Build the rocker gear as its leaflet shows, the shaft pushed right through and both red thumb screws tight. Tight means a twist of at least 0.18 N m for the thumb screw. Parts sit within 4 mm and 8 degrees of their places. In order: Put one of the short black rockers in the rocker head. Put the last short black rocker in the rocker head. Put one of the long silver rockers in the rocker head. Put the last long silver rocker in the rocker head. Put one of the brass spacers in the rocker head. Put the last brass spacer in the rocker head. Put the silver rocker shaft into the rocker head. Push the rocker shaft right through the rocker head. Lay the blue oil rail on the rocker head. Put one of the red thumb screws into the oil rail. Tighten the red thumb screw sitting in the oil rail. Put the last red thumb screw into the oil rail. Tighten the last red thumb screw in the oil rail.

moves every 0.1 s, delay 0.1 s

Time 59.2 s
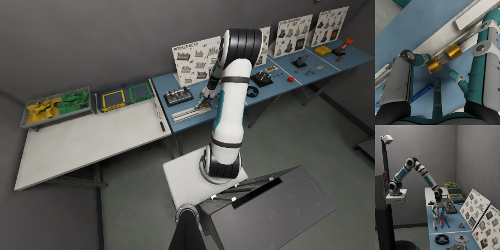C560 R532686405488599497461498592053t500465647i610465632m520528646r480528647l387463629e534550337

hold
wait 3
R499499499
hold
hold
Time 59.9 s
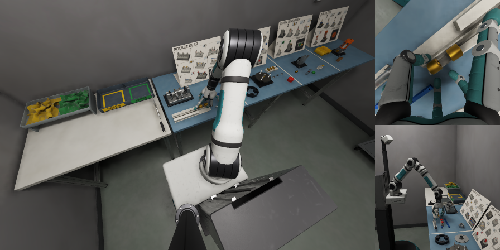C560 R532687405488599497461498592053t500465647i610465632m520528646r480528647l387463629e534550337

hold
Rt500504500i503499497m498497500r502497500
Rt500506500m497496500r503496500
Rt500506500r503496500
Rt500506500m497496500r503496500
Rt500500499m497496500r503496500
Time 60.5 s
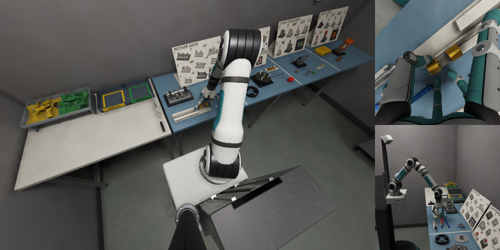C560 R532687405488599497461498592045t500470647i610465632m518525646r482525647l387463629e534550337

R500499500t500500499m497496500r503496500
Rm497496500r503496500
Rm497496500r503496500
Rm497496500r503496500
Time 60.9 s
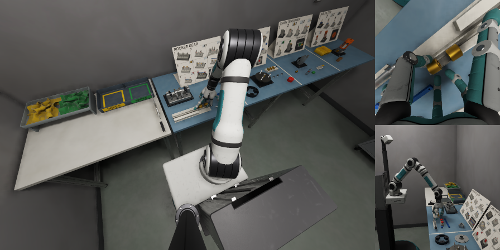C560 R532687405488599497461498592038t500469647i610465632m515521647r485520647l387463629e533550337

Rm497496500r503495500
Rm497496500r503495500
Rm497496500r503495500
Rm497495500r504495500
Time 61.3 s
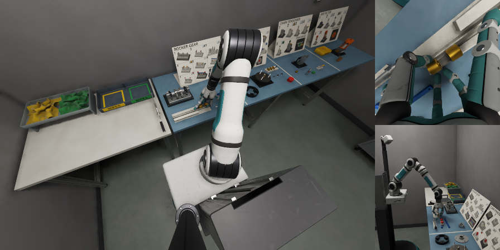C560 R532687405488599497461498592031t500469647i610465632m511516647r489515647l387463629e533550337

Rm497495500r504495500
Rm497495500r504495500
Rm496495499r504495499
Rm496495500r501498499
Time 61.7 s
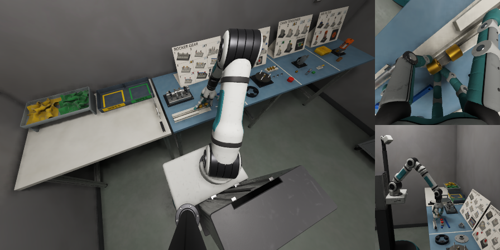C560 R532687405488599497461498592023t500469647i610465632m508511647r492511648l387463629e533550337

Rt500504499m498497498r503496498
Rt500510496i501499499m495493495r506492495l503501503
Rt500516493i498500502m492490491r509488491l505502505
Rt500517492i495501504m491488490r509487490l506502505
